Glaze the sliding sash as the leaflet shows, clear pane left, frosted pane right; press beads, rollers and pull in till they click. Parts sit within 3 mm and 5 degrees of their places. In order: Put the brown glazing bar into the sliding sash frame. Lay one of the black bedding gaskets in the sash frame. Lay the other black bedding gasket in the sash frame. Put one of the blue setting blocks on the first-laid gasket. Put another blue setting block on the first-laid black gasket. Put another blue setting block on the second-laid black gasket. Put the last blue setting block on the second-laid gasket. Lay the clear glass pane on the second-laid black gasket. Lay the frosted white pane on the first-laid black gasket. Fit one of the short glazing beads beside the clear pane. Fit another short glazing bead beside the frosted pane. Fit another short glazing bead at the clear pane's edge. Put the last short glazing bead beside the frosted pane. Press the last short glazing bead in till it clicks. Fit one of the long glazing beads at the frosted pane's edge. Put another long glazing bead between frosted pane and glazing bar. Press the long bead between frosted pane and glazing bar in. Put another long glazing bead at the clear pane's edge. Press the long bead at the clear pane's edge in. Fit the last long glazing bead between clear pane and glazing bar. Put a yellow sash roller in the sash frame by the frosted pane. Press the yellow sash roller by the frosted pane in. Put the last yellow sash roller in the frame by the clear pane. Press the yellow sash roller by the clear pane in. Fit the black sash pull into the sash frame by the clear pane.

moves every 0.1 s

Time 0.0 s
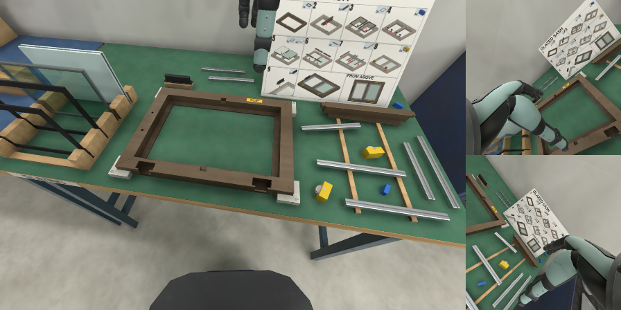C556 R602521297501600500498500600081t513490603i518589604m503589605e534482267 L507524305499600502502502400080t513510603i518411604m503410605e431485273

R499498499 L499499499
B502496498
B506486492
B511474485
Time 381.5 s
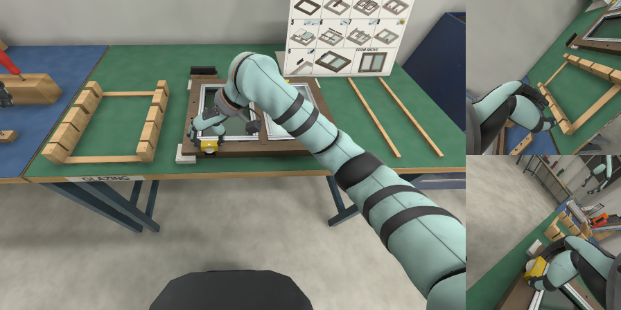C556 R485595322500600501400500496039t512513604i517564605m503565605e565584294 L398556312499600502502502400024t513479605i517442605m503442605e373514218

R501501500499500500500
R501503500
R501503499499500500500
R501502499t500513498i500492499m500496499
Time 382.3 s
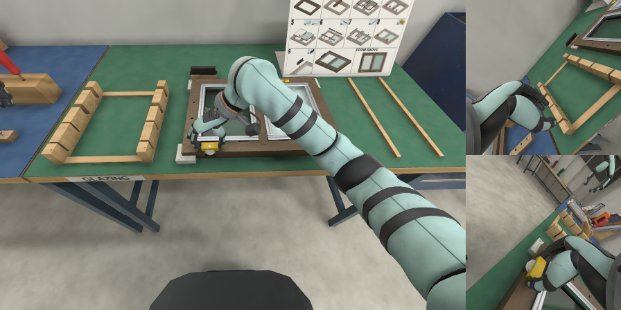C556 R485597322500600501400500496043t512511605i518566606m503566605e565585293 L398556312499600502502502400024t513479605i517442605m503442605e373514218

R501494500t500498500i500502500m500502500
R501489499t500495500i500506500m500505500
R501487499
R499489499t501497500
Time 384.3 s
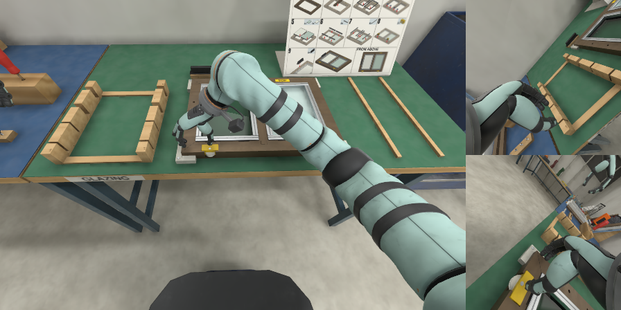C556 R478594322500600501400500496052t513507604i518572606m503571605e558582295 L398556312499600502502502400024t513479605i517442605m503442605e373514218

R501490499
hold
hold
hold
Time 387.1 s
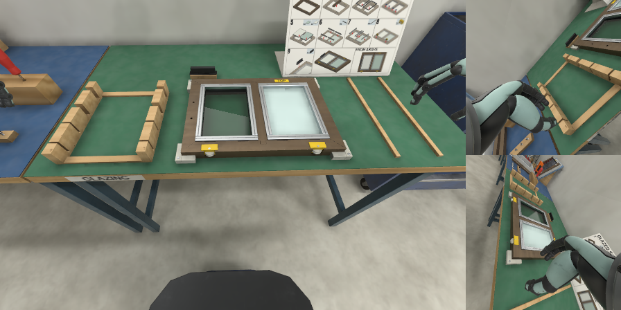C556 R596558315500600501426499567052t513507604i518572606m503571605e631558246 L398556312499600502502502400024t513479605i517442605m503442605e372514219

R510495500
hold
hold
R500499498
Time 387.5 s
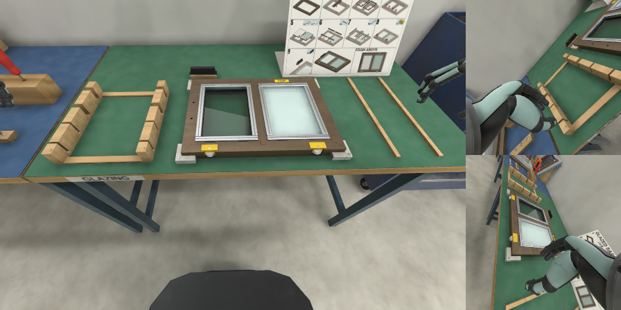C556 R597558315501600500427500569052t513507604i518572606m503571605e631557245 L398556312499600502502502400024t513479605i517442605m503442605e373514219

hold
B501500500
B508495500
B521487500
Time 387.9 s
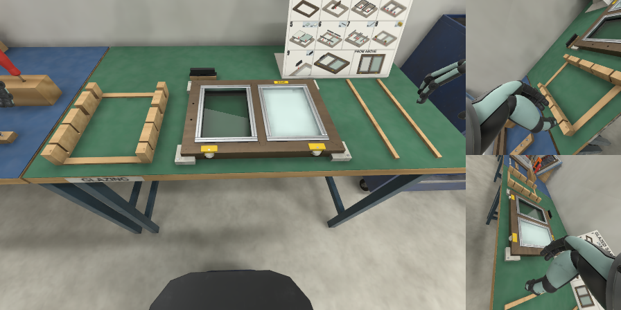C555 R598557316501600501427500569052t513507604i518572606m503571605e632557246 L398556313500600502502502400024t513479605i517442605m503442605e373515220

B533481500
B539477500
B538477500
B531481501
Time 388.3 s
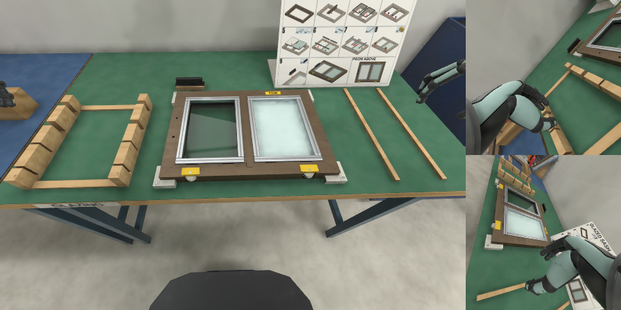C556 R597559315500600499427501569052t513507604i518572606m503571605e629557242 L398557312499600501502501400024t513479605i517442605m503442605e370514215

B518489501
hold
hold
R497496496501500500500
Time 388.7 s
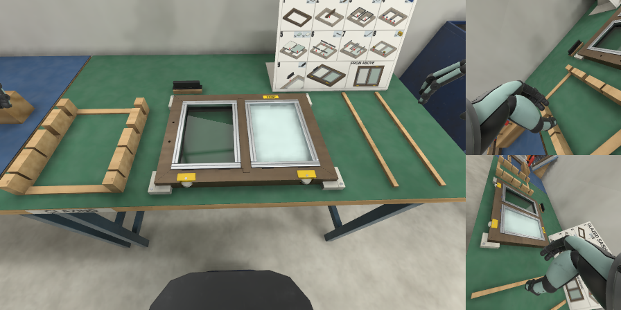C556 R597557314501600501427500569052t513507604i518572606m503571605e632557246 L398556312499600502502502400024t513479605i517442605m503442605e373514218

hold
hold
hold
hold
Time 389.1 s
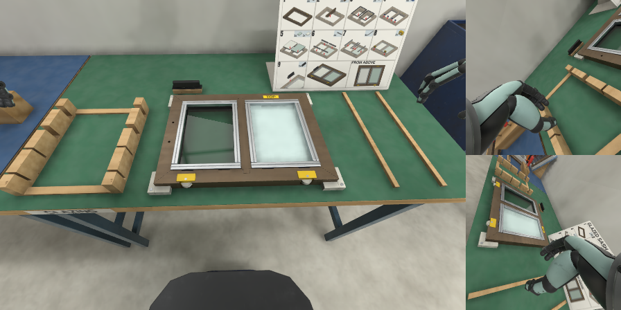C556 R597558315500600500427500569052t513507604i518572606m503571605e631557245 L398556312499600501502501400024t513479605i517442605m503442605e372514218

hold
hold
hold
L506503508t500502500i501499500m500499500
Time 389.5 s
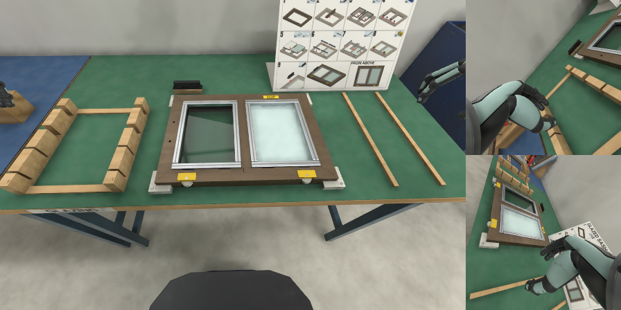C556 R597558315500600501427500569052t513507604i518572606m503571605e632557245 L398556313499600502502502400024t512479605i517442605m503442605e373514219

L514507517
L519511527t500501500
L524514535m500499500
L528515538
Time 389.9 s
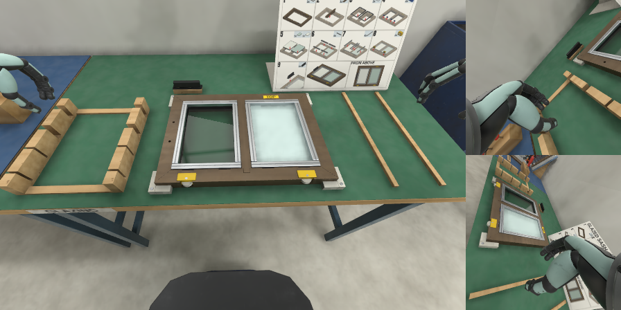C556 R597558315501600501427500569052t513507604i518572606m503571605e632557245 L408562326500600501502501400026t512480605i518441605m503441605e369525236

L531515539
L531516538
L530516537
L529515536
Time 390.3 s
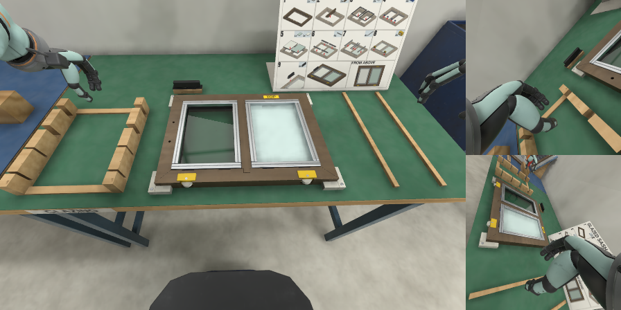C556 R597558315501600501427500569052t513507604i518572606m503571605e631557245 L419569341500600501502501400026t512480605i518441605m503441605e373540260

L530514536
L530516536
L529517535
L529516537
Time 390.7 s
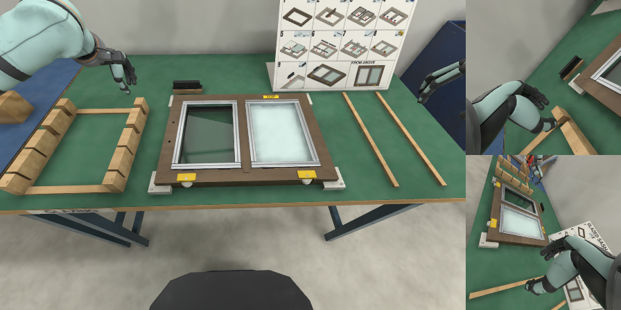C556 R597558315501600501427500569052t513507604i518572606m503571605e631557245 L434577359500600500502500400026t512480605i518441605m503441605e385548278

L529515539
L529514538
L530514536
L530515536
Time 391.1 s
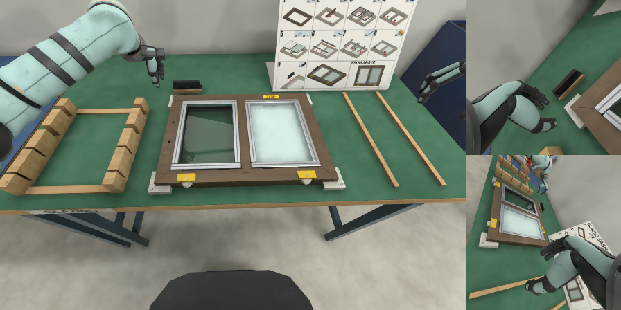C556 R597558315501600501427500569052t513507604i518572606m503571605e631557244 L446584374499600500502500400026t512480605i518441605m503441605e403553291

L529514536502499500500
L526513533
L523512529
L517509521
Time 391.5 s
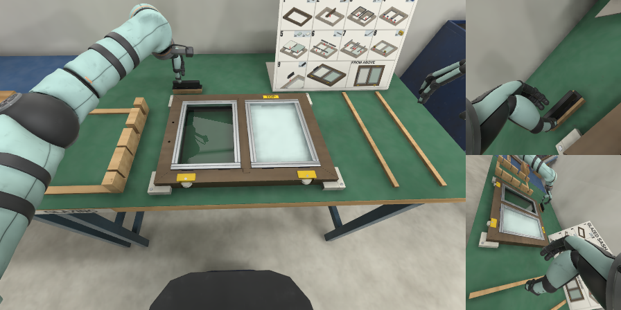C556 R597558315500600501427500569052t513507604i518572606m503571605e631557244 L459591390500600500502500400026t512480605i518441605m503441605e425554299

L511505512
L505501505
hold
hold
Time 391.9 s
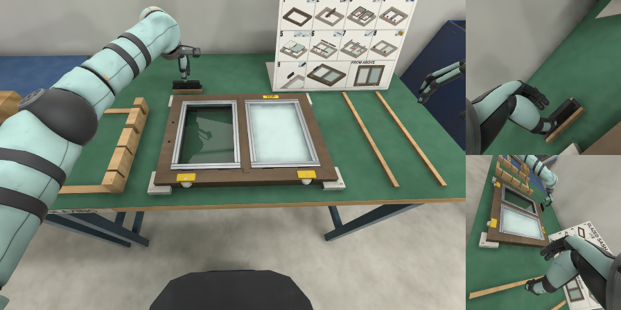C556 R597558315500600501427500569052t513507604i518572606m503571605e631557244 L462592393499600501502501400026t512480605i518441605m503441605e433553301

hold
hold
hold
L498498498
hold
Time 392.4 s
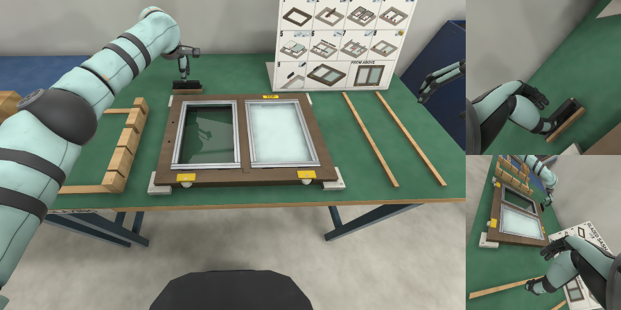C556 R597558315500600501427500569052t513507604i518572606m503571605e631557244 L462592393499600502503502400026t512480605i518441605m503441605e432553301

L498498497
hold
hold
hold
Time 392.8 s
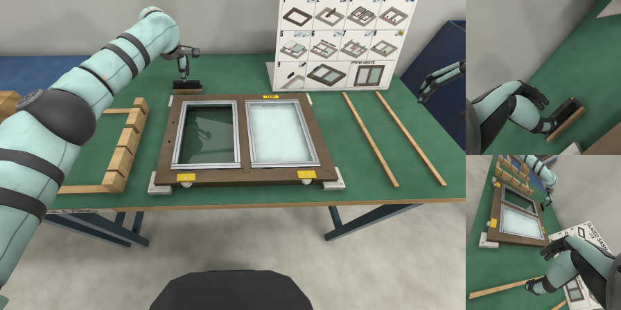C556 R597558315500600501427500569052t513507604i518572606m503571605e631557244 L461592393499600502503502400026t512480605i518441605m503441605e432554301

L499504496
L499510494500501501500
L499512495
L499511497500500501500t500497500i500503500m500503500
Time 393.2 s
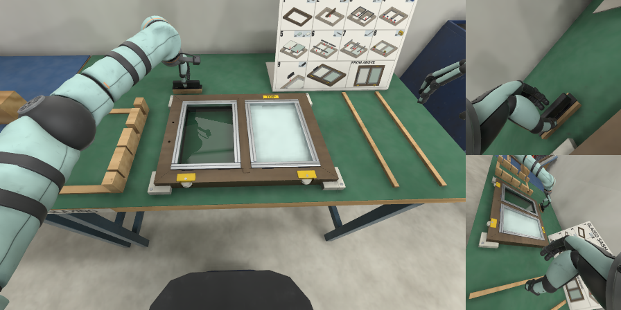C556 R597558315500600501427500569052t513507604i518572606m503571605e631557244 L461597392498600502502502400026t512480605i518441605m503441605e431556300

L499506498500500500500t500491500i500508500m500508500
L499501497500500498500t500497500i500503500m500502500
L499498497t501493498i499504499m500502499
Lt500497500i500504500m500504500
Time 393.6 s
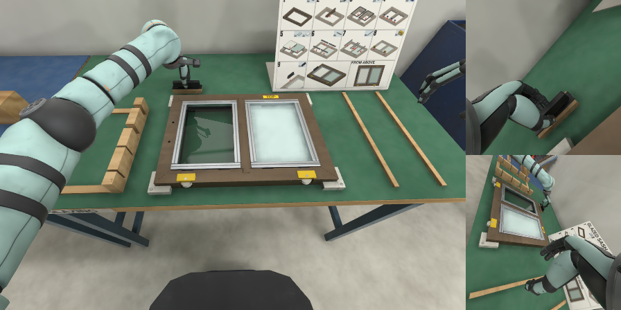C556 R597558315500600501427500569052t513507604i518572606m503571605e631557244 L461598392499600502502502400015t513473604i518447605m503445605e430557300

Lt500497500
L499498498i500504501
L499494498i500501500m500500499
L499490499t501494498i499505498m500501499
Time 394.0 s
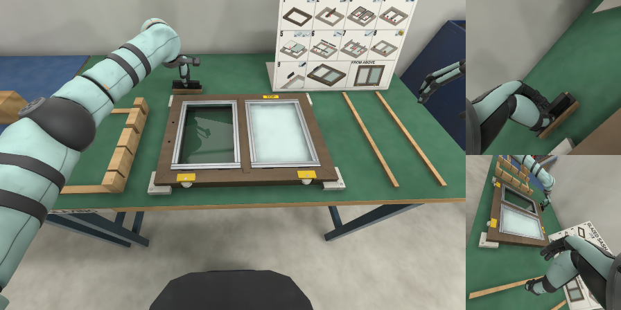C556 R597558315500600501427500569052t513507604i518572606m503571605e631557244 L461598392500600502502502400010t513473604i518450606m503449605e430557300

L500489499t501487495i499508496m500503498
L500489497t502485494i499509496m500505498
L500487492500504500500t501487495
L499486487500509500500i500510497e482496497
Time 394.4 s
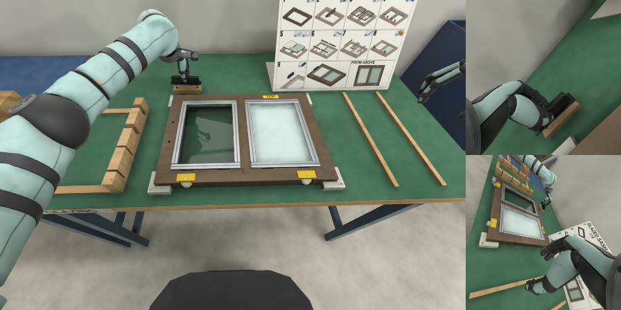C556 R597558315500600501427500569052t513507604i518572606m503571605e631557244 L462592390499600502498502400007t513470603i517450605m503449604e428555300

L497489481500513500500
L496493477500517500500
L496496476500519499500
L497497476499519499500
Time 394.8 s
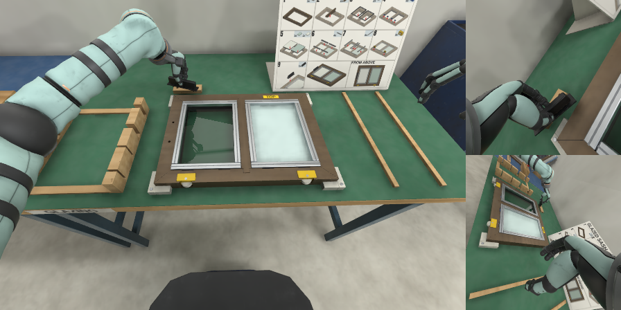C556 R597558315500600501427500569052t513507604i518572606m503571605e631557244 L461590382500600503476502403007t513470603i518451605m503449604e415557297

L498498476499519500500
L498499476500519500500
L498500475499519499500
L497500475499519499500
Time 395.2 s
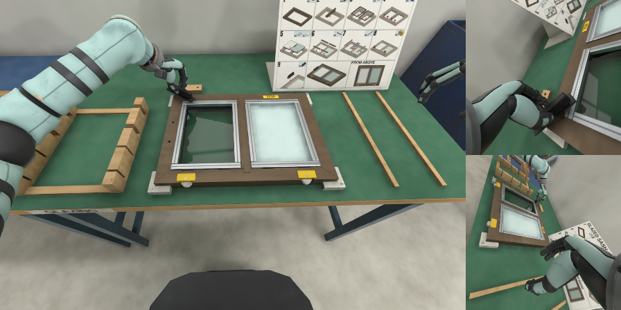C556 R597558315500600501427500569052t513507604i518572606m503571605e631557244 L460590370500600502446502416007t513470603i518451605m503449604e406559292

L497499475499519500500
L498499476499519500500
L499500477499519499500
L499500478500519499500
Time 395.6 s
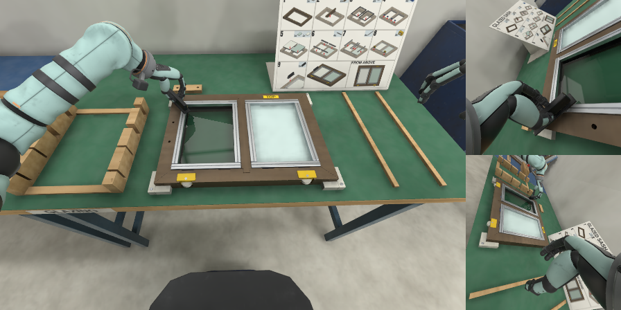C556 R597558315500600501427500569052t513507604i518572606m503571605e631557245 L459591360501600502424502434007t513470603i518451605m503449604e400562288

L498500477500519500500
L498500476499519500500
L499498476499519500500
L499498476499518500500
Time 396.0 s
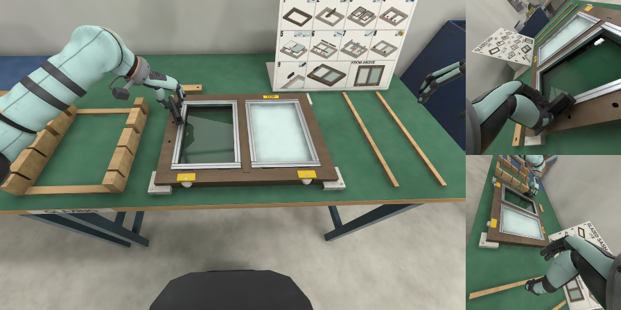C556 R597558315500600501427500569052t513507604i518572606m503571605e631557245 L459591350501600502409502458007t513470603i518451605m503449604e396563285

L498498477499518500500
L497498477499519499500
L498498477499519499500
L498498479500518500500
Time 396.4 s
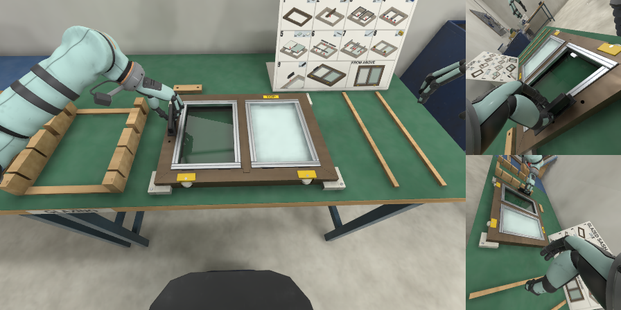C556 R597558315500600501427500569052t513507604i518572606m503571605e631557245 L458590340502600501401502485007t513470603i518451605m503449604e393564283

L498499483500514500500
L498499487499510500500
L499499492499506500500
hold
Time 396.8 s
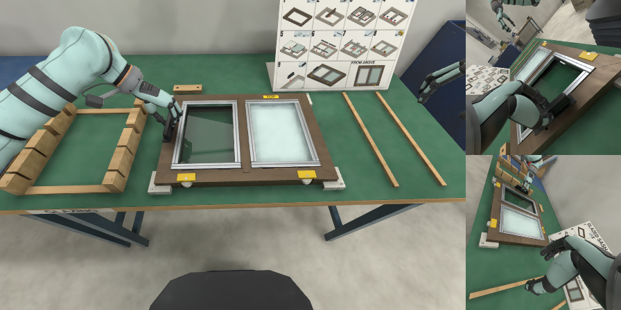C556 R597558315500600501427500569052t513507604i518572606m503571605e631557245 L457590336502600501400502498007t513470603i518451605m503449604e392564282

hold
L499498499
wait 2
Li499510496m501506498
L500499499
hold
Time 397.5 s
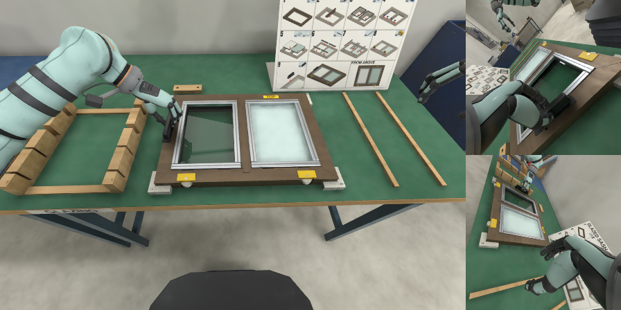C556 R597558315500600501427500569052t513507604i518572606m503571605e631557245 L457590336502600500400502498007t513470603i518451605m504450605e392564282

hold
hold
L498500499499498499500t503480492i499514494m500507497
L497501499499497498500t503478491i499515493m500508496
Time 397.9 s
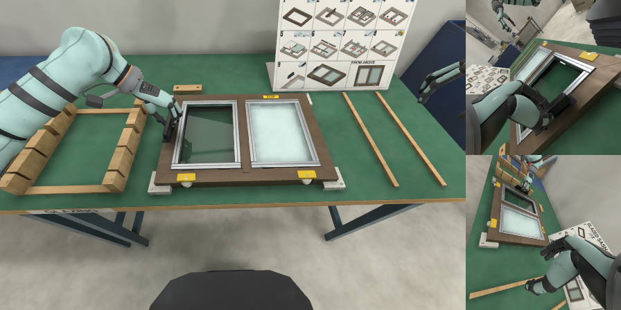C556 R597558315500600501427500569052t513507604i518572606m503571605e631557245 L457591336502600500400502497007t513470603i518451605m504450605e392565282

L497501499499497498500t503477490i499516493m500509496
L498501499499497498500
L499501499499498499500
L499501499
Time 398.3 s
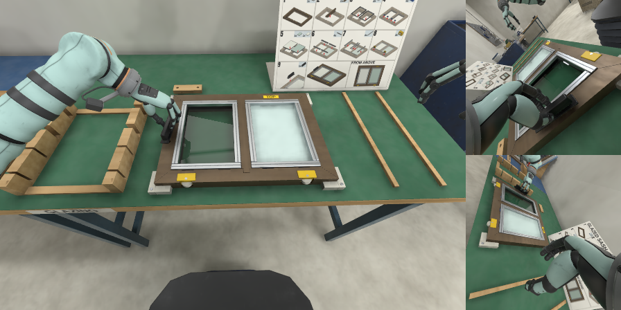C556 R597558315500600501427500569052t513507604i518572606m503571605e631557245 L457592336505600498400505493006t513471604i522453605m504450605e391566281

hold
Lt504476489i495513494
hold
L499500498
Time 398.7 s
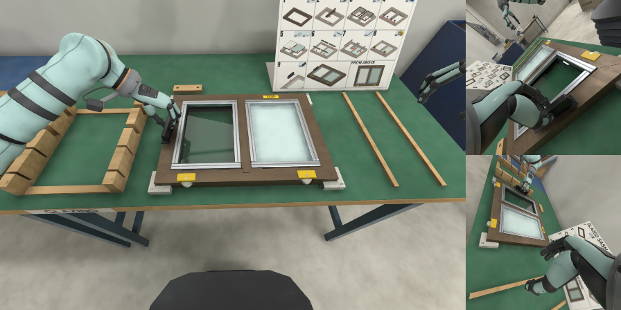C556 R597558315500600501427500569052t513507604i518572606m503571605e631557245 L457592336505600498400505493006t512471604i520453605m504450605e391566281

L500500498
L501499499
L500500499
L499502499
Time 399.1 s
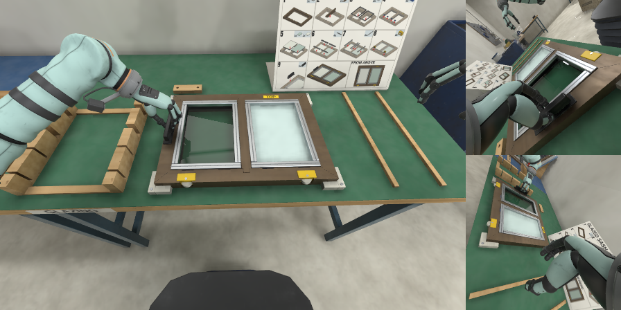C556 R597558315500600501427500569052t513507604i518572606m503571605e631557245 L457592336505600498400505493006t513470604i518452605m504450605e392566281

L499502499
L499502499
L499503499
L499504499
